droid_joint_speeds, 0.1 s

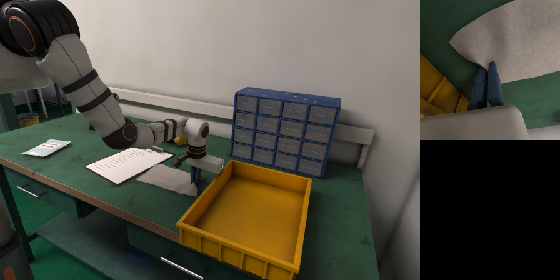R joints 14 17 70 19 -85 -6, 408 -324 834, 0 4 -100, 0 100 4, 6. Torso joints 914. Camera -260 -701 1329, 83 40 -39, 45 -89 4

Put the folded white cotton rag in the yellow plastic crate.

[-0.12, 0.13, 0.58, 0.08, -0.44, 0.16, 1.00, 0.000]
